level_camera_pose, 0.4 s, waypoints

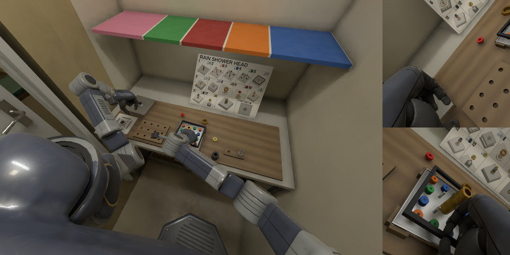R -26 646 388, 4 100 6, 36 -7 93, 0, tips 18 36 106, 19 54 108, 6 45 62, -10 43 56, -22 42 51. L -294 529 512, 0 100 0, -61 0 -79, 13, tips 16 -27 124, 15 -67 126, 6 -43 74, -10 -40 66, -21 -39 60. Camera 688, 0 80 61, 100 0 0
R494661347504600506536493593000t500500500i500500500m500500500r500500500l500500500 L427632378500600500439500421013t500500500i500500500m500500500r500500500l500500500

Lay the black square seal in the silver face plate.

R494663348504600505533494594000t501509496i501490494l501499501
